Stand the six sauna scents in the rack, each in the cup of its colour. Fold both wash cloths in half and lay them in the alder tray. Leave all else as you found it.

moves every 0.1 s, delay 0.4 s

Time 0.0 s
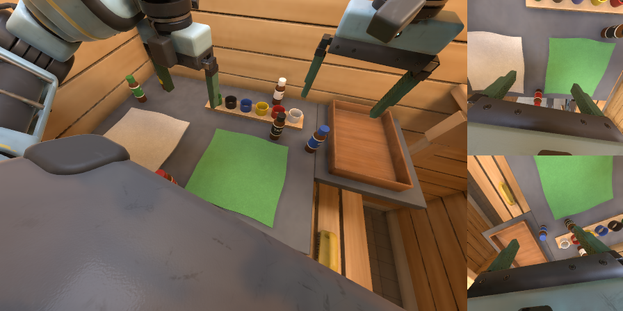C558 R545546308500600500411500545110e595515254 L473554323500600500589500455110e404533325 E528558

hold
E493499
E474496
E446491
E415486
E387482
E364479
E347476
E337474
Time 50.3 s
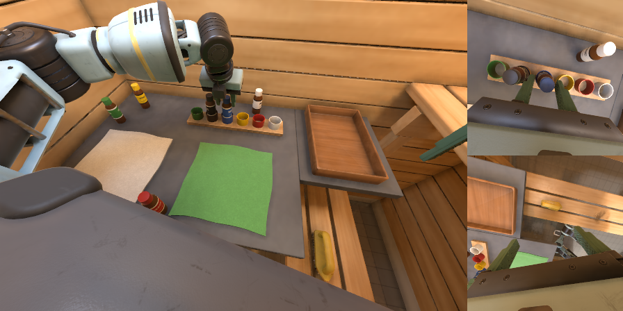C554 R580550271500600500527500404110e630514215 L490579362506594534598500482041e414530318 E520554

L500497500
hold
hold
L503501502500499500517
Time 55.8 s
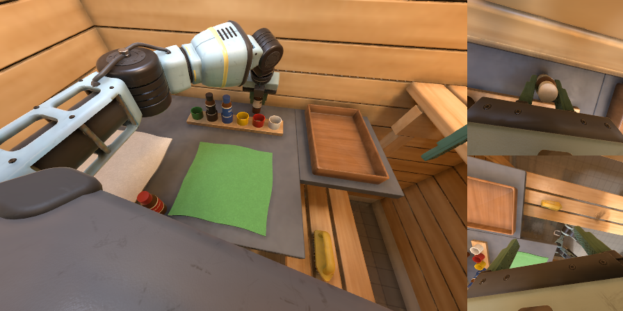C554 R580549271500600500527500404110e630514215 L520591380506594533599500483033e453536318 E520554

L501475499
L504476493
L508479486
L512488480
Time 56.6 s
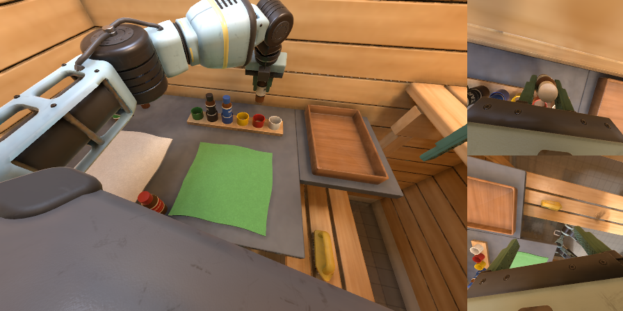C554 R580550271500600500527500404110e630514215 L522575376506594534599500483033e454528318 E520554

L513501477
L511503480
L509507484
L506509489
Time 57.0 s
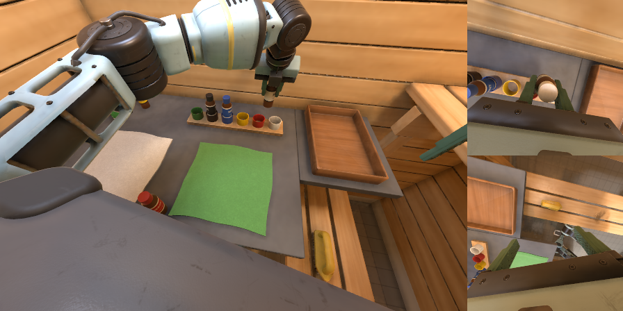C554 R580550271500600500527500404110e630514215 L528575367506594534599500483033e455527318 E520554

L504509494
L501507497
L500504498
hold
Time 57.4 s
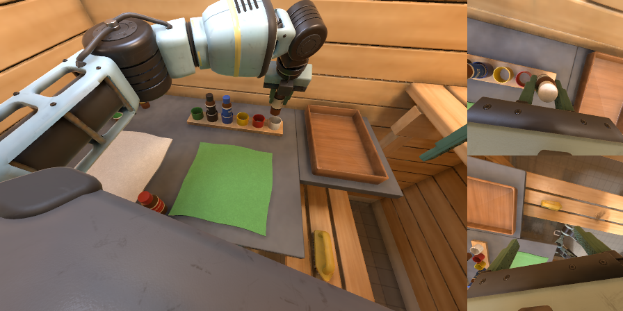C554 R580550271500600500527500404110e630514215 L533577358506594534599500483033e457528317 E520554

L500500500
hold
hold
hold
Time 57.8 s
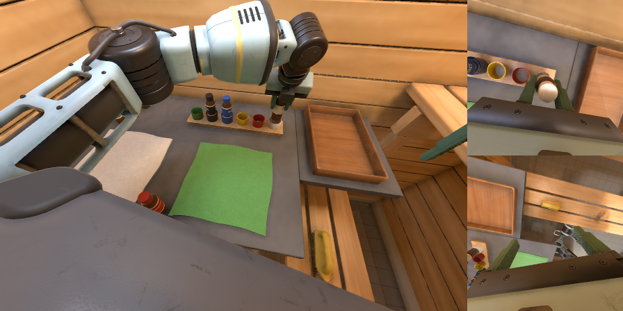C554 R580550271500600500527500404110e630514215 L534579356506594533599500483033e457529317 E520554

L500501500
L500502500
L499503499
L499504499
L500505500
L500506500
L500506500
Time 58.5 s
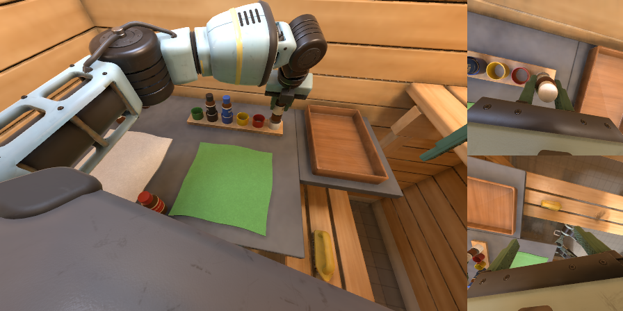C554 R580550271500600500527500404110e630514215 L534580356506594533599500483033e457530317 E520554

L500505500
L500505500
L500505499
L500505500
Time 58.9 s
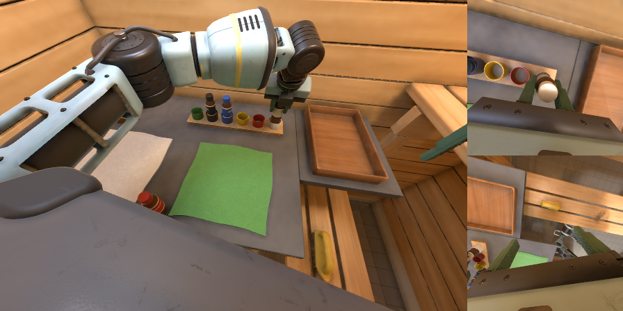C554 R580550271500600500527500404110e630514215 L534582356506594534599500483033e457531317 E520554

L500504501
L500504500
L500505500e500499500
L500505500
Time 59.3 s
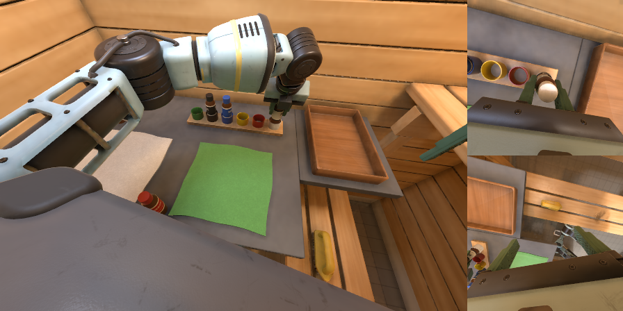C554 R580550271500600500527500404110e630514215 L534585356506594533599500483033e456532317 E520554

L500504500
L500504500
L500503500
hold
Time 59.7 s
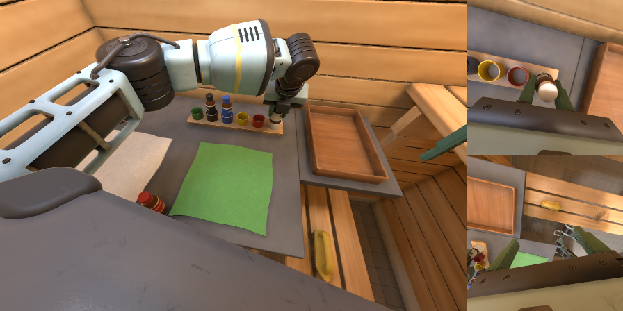C554 R580550271500600500527500404110e630514215 L534587356506594534599500483033e456533318 E520554

hold
L500501500500501500525
hold
hold
hold
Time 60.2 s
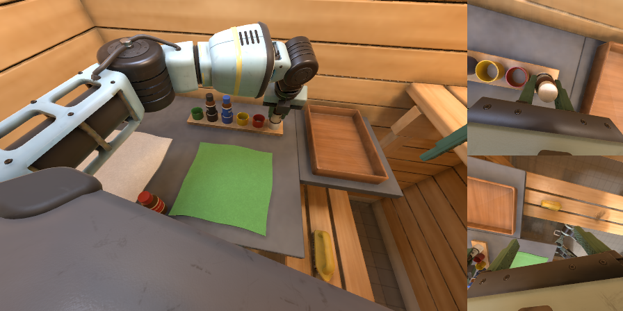C554 R580550271500600501527500404110e630514215 L534588356506594534599500483033e456533318 E520554

hold
hold
hold
hold
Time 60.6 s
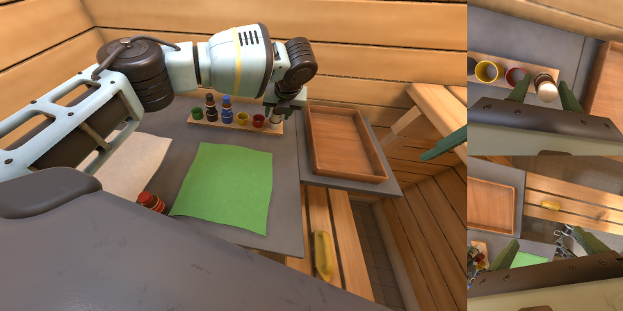C554 R580550271500600500527500404110e630514215 L534588356506594534598500482058e456534318 E520554

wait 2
L500496499
L500491499
L499482498
L498474496
L496466493
L494463489e494479500
L492466488e491479500
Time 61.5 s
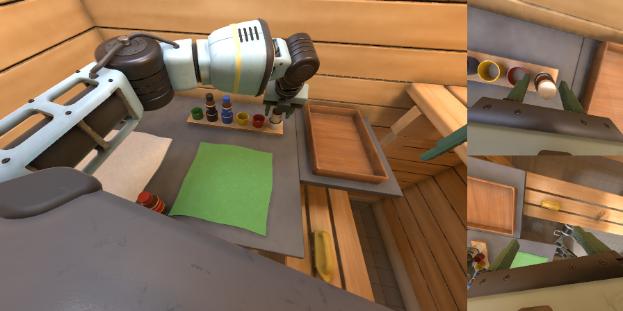C554 R580550271500600500527500404110e630514215 L534586356506594534598500482058e456533318 E520554

L491474487e491484500
L493483490
L495492494
L497495498
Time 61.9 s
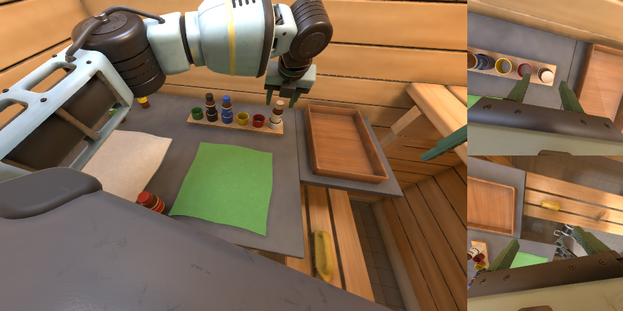C554 R580550271500600500527500404110e630514215 L532571352506594534598500482058e454526318 E520555

hold
hold
L501500500
hold
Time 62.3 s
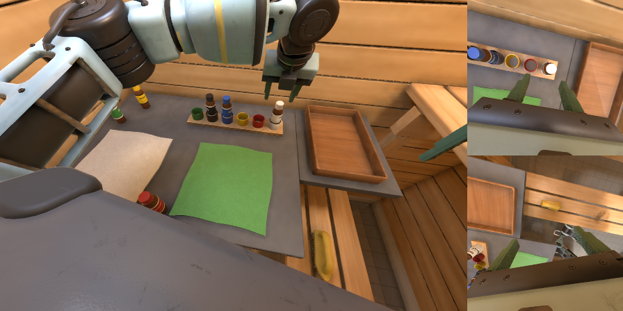C554 R580550271500600500527500404110e630514215 L529565349506594534598500482058e450521318 E520554

hold
B496499500
B483498500
B467496500
B455495500
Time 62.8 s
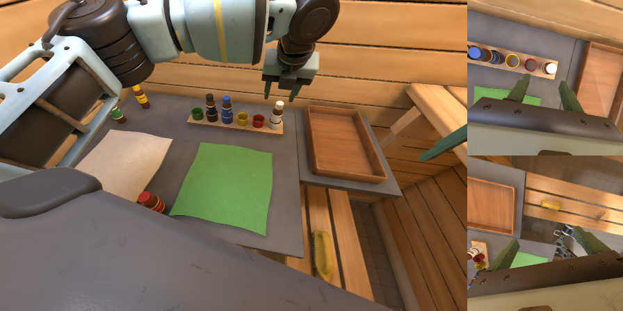C554 R580550271500600500527500404110e630514215 L529565349506594534598500482058e450521318 E520554

B451494500
B455494500
B467496500
B484498500
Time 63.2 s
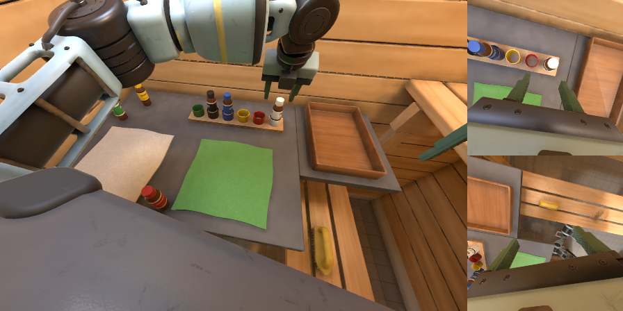C555 R580550271500600500527500404110e630514214 L529566348506594533598500482058e450521316 E520555

hold
hold
hold
hold
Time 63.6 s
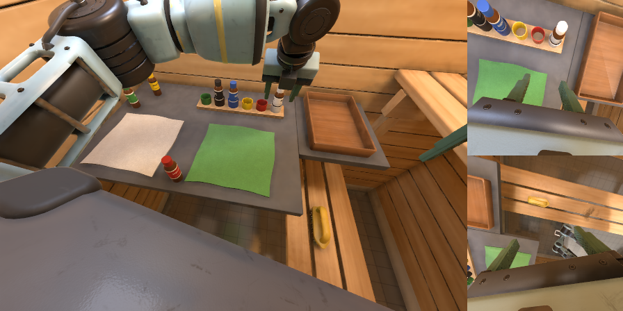C554 R580550271500600501527501404110e630514216 L529565349506594534598500482058e450521319 E520554

hold
hold
hold
L497500498499501501500
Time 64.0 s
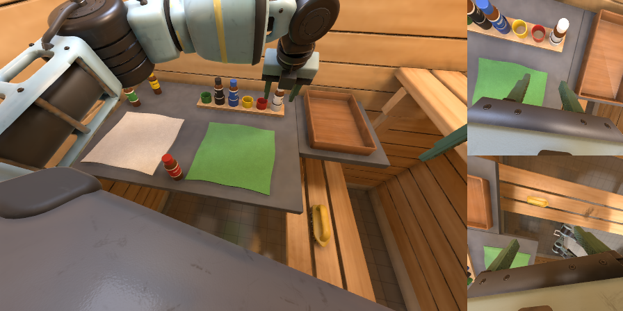C554 R580550271500600500527500404110e630514215 L529565349506594533598500482058e450521317 E520554

L493500496498502501500
L487501493497504502500
L481502489495506503500
L473502484492508505500
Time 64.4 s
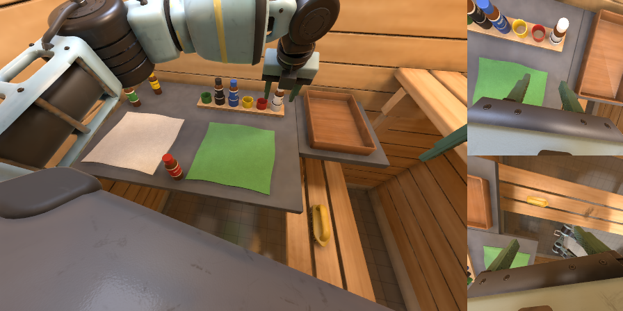C554 R580550271500600500527500404110e630514215 L529565349506594534598500482058e450521318 E520554

L467502480490510506500
L464502478490511507500
L462502477489511507500e472499501
L461502476489511507500
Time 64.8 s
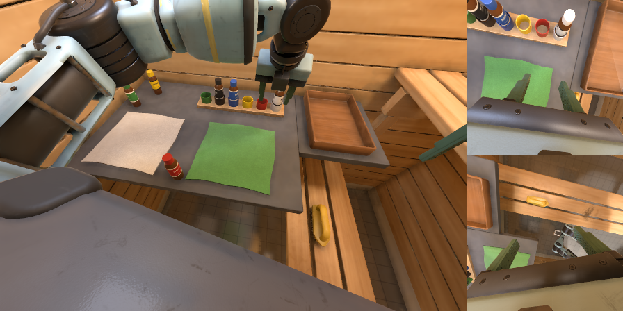C554 R580550271500600500527500404110e630514215 L524565345505596529597502477058e446522319 E520554

L461501476489511508500
L461501477488512508500e475499498
L461501477488512508500e474493496
L460501477489512507500e473490494
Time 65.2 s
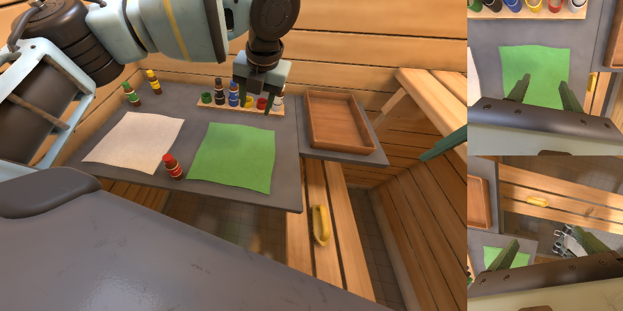C554 R580550271500600500527500404110e630514215 L509566336500599514592506461058e434522320 E520554

L461501477489512507500e474488493
L461501477488511508500e476490493
L461500477489511508500e477489492
L460501477489512508500e477491491
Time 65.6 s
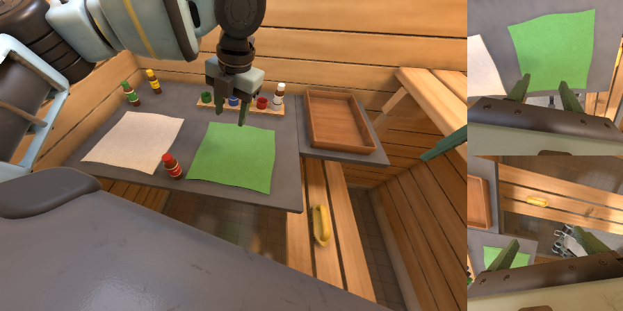C554 R580550271500600500527500404110e630514215 L492566326490600499583508445058e422521319 E520554

L460501477489511507500e477491490
L461506478490510506500e477498491
L464512480492508505500e477506493
L471518485494505504500e481511495
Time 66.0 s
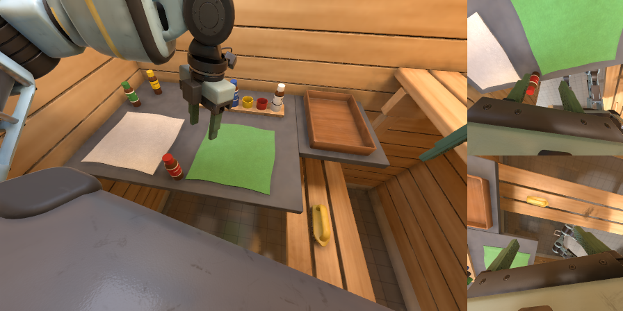C554 R580550271500600500527500404110e630514215 L474567315477596485570505429058e409516314 E520554

L480519491
L489515495499501501500
L494509497
hold
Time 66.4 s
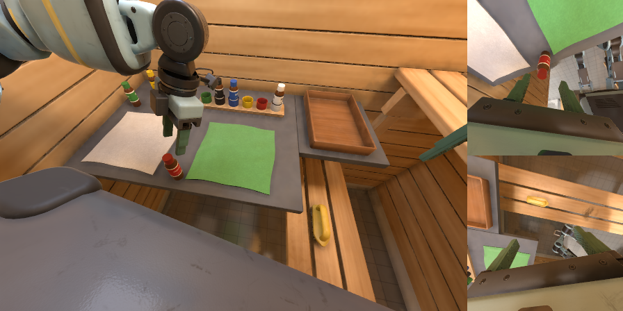C554 R580550271500600500527500404110e630514216 L460570307468592477560501420058e401517312 E520554

L499502500
hold
L500500500
hold
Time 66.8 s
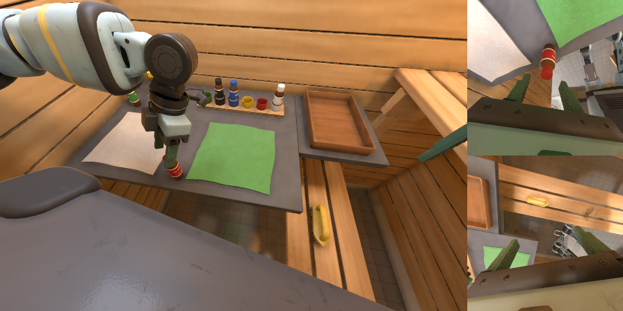C554 R580550271500600500527500404110e630514215 L453576304466591475558500418058e396520310 E520554

hold
hold
L501499501
hold
L500500500
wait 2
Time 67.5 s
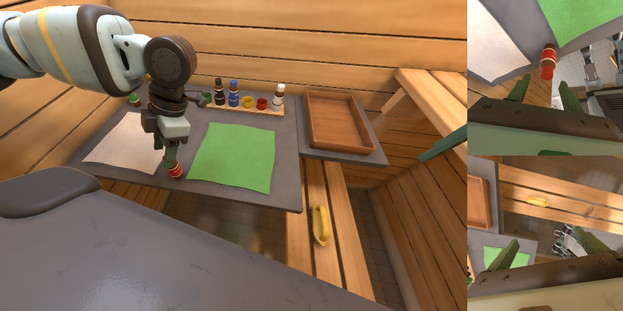C554 R580550271500600500527500404110e630514215 L453577304466591475558500418058e396521310 E520554

L500503500
L500506500
L500511500
L500515500
L500520500
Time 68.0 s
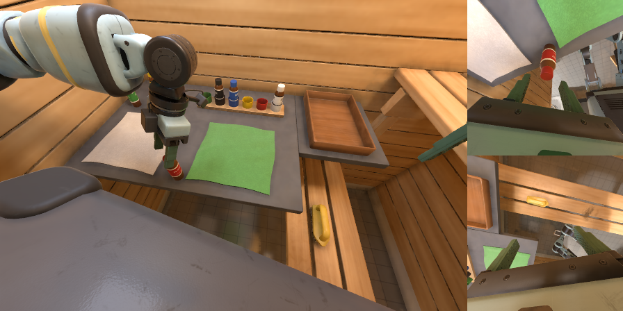C554 R580550271500600500527500404110e630514215 L453577304466591475558500418058e396521310 E520554

L500522500
L500522500
L500519500
L501513500
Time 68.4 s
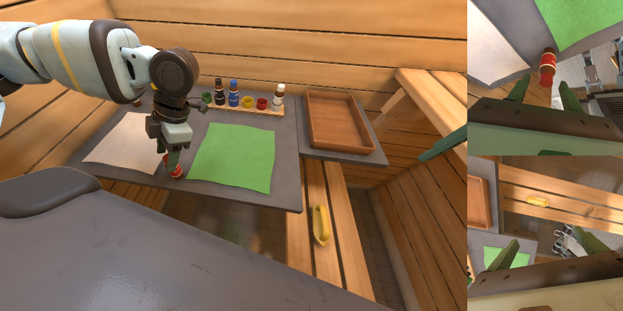C554 R580550271500600500527500404110e630514215 L453582304465591475558500418058e396523311 E520554

L501508500e501500500
hold
hold
hold
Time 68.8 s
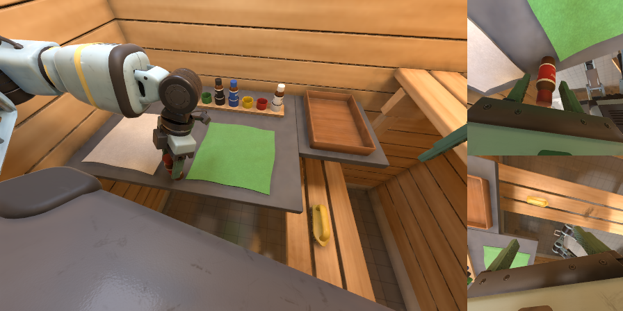C554 R580550271500600500527500404110e630514215 L453591304465590475558500418058e397527312 E520554

L500500500500500500460
L500500500500500500460
L500500500500500500460
L500500500500500500460
hold
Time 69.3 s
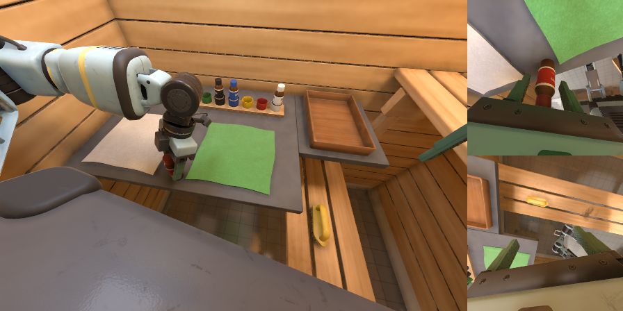C554 R580550271500600500527500404110e630514215 L454592304466591475558500418058e397527312 E520554

hold
hold
hold
hold
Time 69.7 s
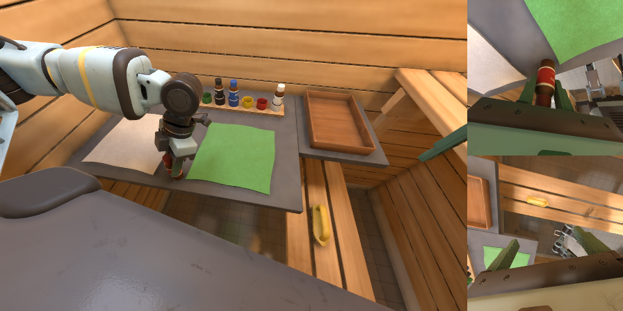C554 R580550271500600500527500404110e630514215 L454592304466591475558500418033e397527312 E520554

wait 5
L500498500
L500495500
L500489500
L500484500
L501477500
L502474502500502500500
L506478507500507500500
L511484511500512501500e516488505
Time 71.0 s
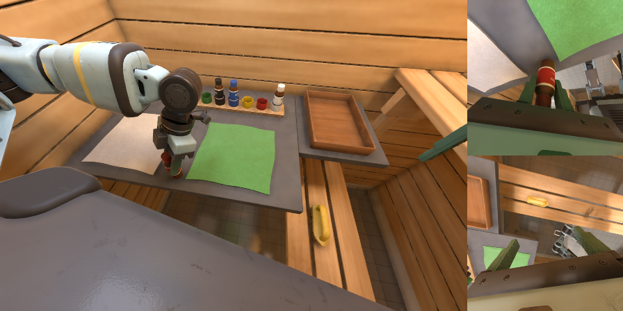C554 R580550271500600500527500404110e630514215 L454588304466591475558500418033e397526312 E520554

L514491514500515501500e521486506
L516496516500516500500e522485505
L516499517500516500500e521488505
L516499516500517500500e521489504
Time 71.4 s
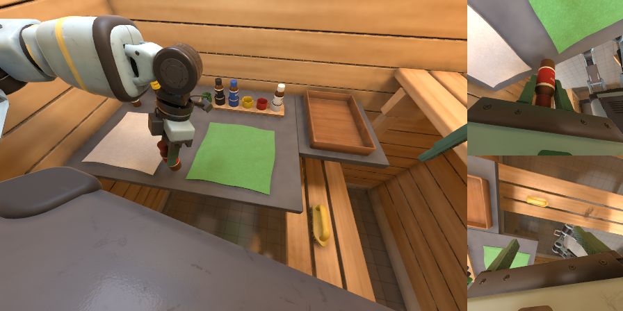C554 R580550271500600500527500404110e630514215 L455579306464591478552500415033e398522312 E520554

L516498517501517500500e521487503
L516499517501517500500e519490502
L517498517500517499500e518495503
L516499516500517500500e516499503
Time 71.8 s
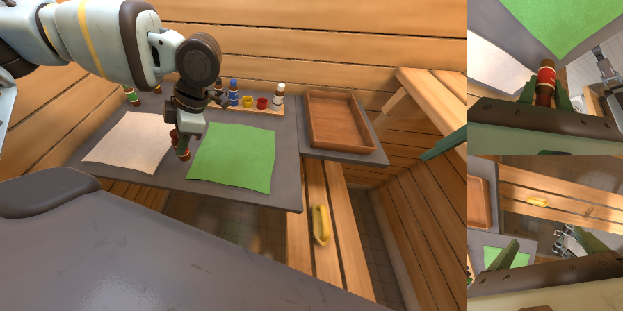C554 R580550271500600501527500404110e630514215 L463577314459590488527500404033e410515314 E520554

L517498517501517500500
L517499517500517500500
L517498517500517500500
L517499517500516500500
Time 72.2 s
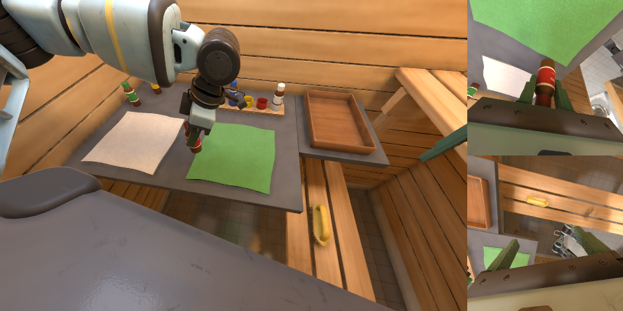C554 R580550271500600501527500404110e630515216 L469577320458591497505500400033e416513315 E520554

L517499516501516499500
L517498516501517499500
L517498516500517500500e512497500
L517498516500517500500
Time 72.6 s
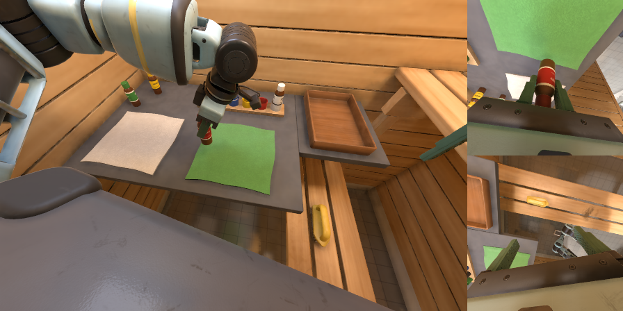C554 R580550271500600501527500404110e630514215 L476576328458590508480500402033e423512317 E520554

L518499517500517500500
L518499516500517500500
L518498517501517500500
L518498517501517500500
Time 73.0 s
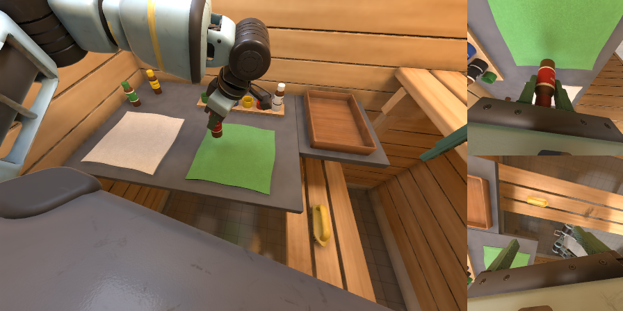C554 R580550271500600500527500404110e630514215 L485575336463591520453500411033e429512317 E520554

L518498516500517500500
L518498515500517499500
L518499516500516499500e507498499
L518499516500516500500
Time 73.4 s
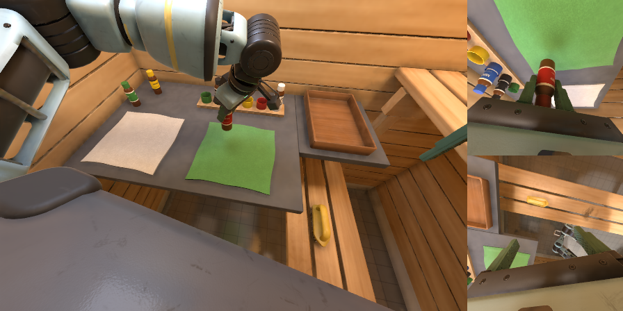C554 R580550271500600500527500404110e630514215 L491575342468590528435500424033e433513317 E520554

L518498516501517500500
L518498515501517500500e505507502
L518498515500517500500
L518498516500517500500
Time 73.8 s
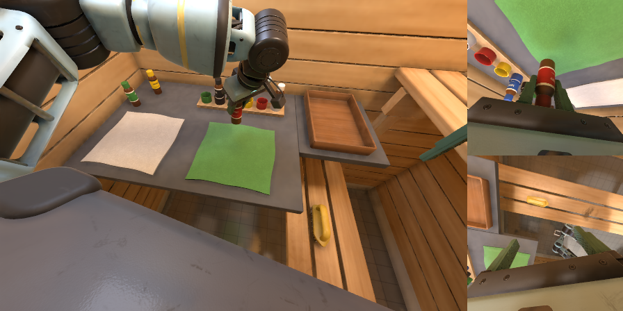C554 R580550271500600500527500404110e630514215 L499574349476591534418500442033e437513317 E520554

L518499516500517500500
L519498515500517499500
L519499514500517499500
L519498516501517500500
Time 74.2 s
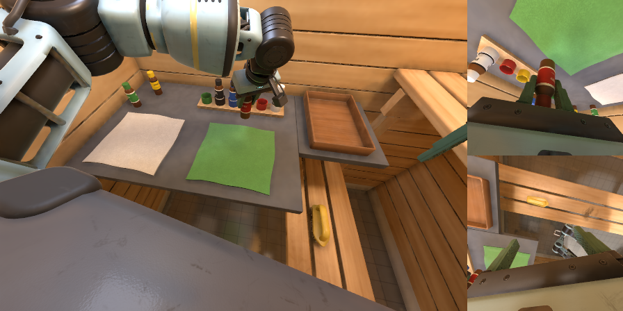C554 R580551271500600500527500404110e630514215 L507575356485591539406500465033e440516318 E520554

L519498520501517500500
L519499525500516499500
L517500531500513499500
L514500536501509500500
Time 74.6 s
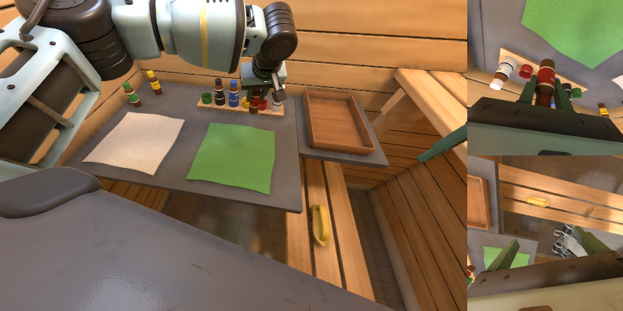C554 R580551271500600500527500404110e630514215 L516574364497591542400500493033e444519318 E520554

L511502534501506500500
L509504528500505500500
L505509519
L503512510501501500500
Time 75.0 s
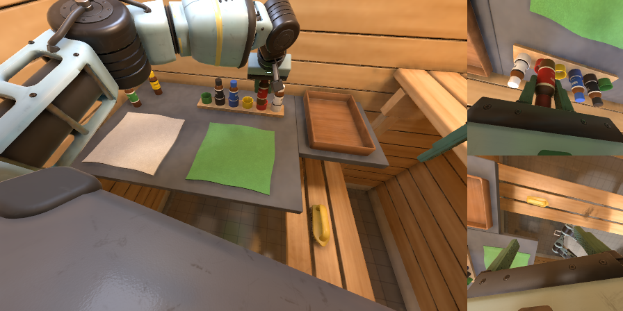C554 R580551271500600500527500404110e630514215 L523574374505591542401500511033e449522318 E520554

L501511504
L500507501
hold
hold
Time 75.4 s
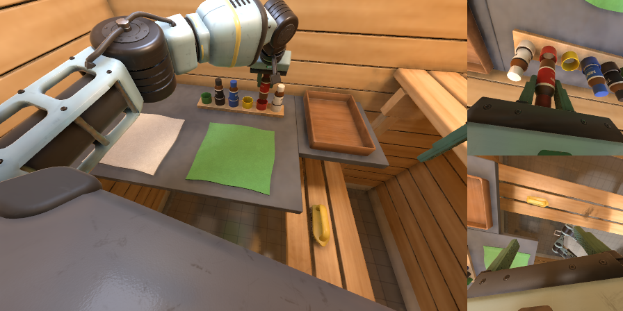C554 R580551271500600500527500404110e630514215 L526577385507591541401500517033e459527316 E520554

hold
L500500500
L500501500
L500503499
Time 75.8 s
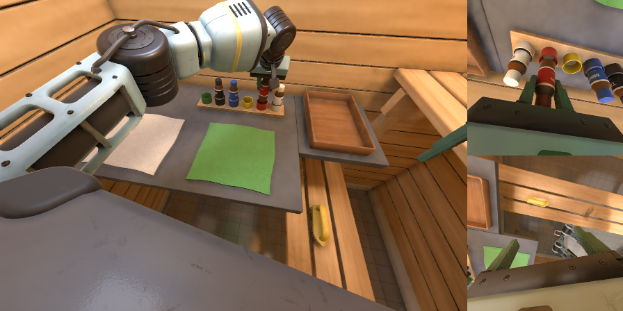C554 R580551271500600500527500404110e630514215 L526580385507591542401500517033e460529316 E520554

L500505499
L500505500
L500505500e500499500
L500505500
L500504500
L500504500
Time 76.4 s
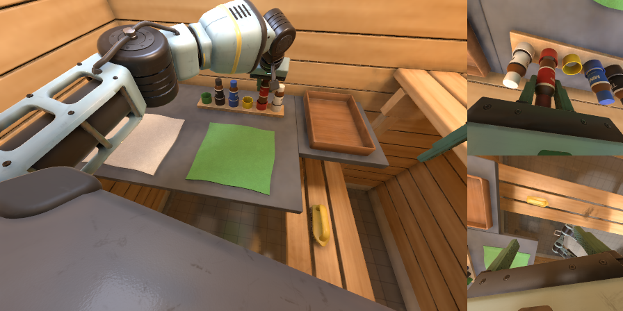C554 R580551271500600500527500404110e630515215 L526581385507591542401500517033e460530316 E520554

L500505500
L500506499
L500506500
L500505500
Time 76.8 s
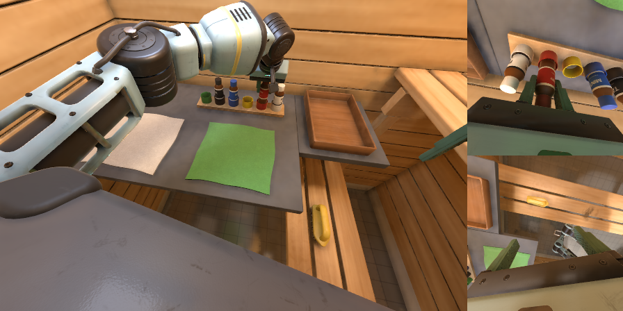C554 R580550271500600501527500404110e630514215 L526583385507591542401500517033e460530316 E520554

L500504500
L500505500
L500506500
L500505500
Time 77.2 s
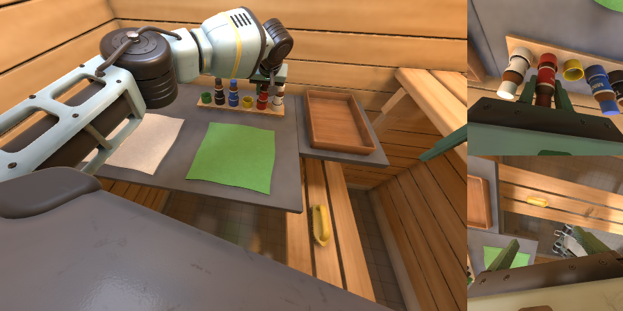C554 R580550271500600501527500404110e630514215 L526585385507591542401500517033e460531316 E520554

L500503500
L500502500
hold
hold
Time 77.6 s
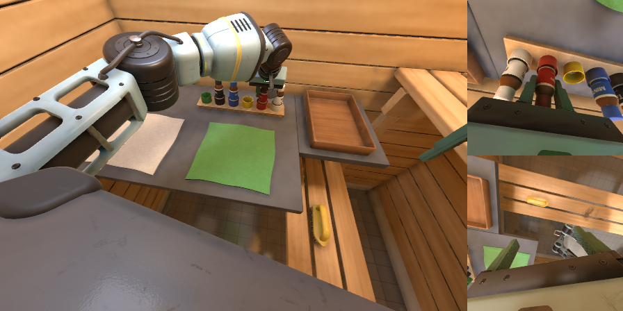C554 R580550271500600500527500404110e630514215 L526587385507591542401500517033e460532316 E520554

L500500500
hold
hold
hold
L500500500500500500514
L500500500500500500508
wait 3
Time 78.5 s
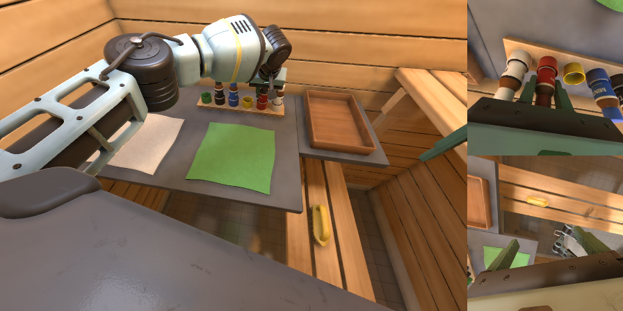C554 R580550271500600500527500404110e630514215 L526588385507591542401500517033e460532317 E520554

hold
L500500500500500500504
hold
hold
hold
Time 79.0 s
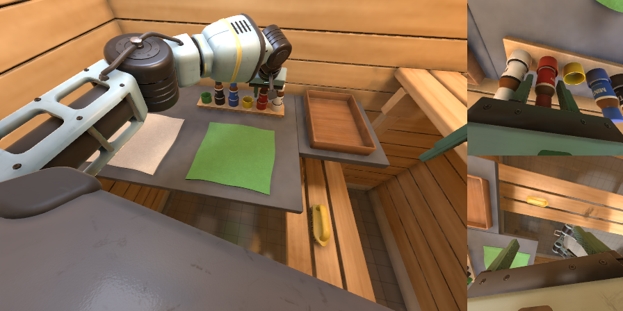C554 R580550271500600500527500404110e630514215 L526588385507591542401500517047e460532317 E520554

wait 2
L500498500
L500495499
L500488499
L500482498
L500476497
L499474497
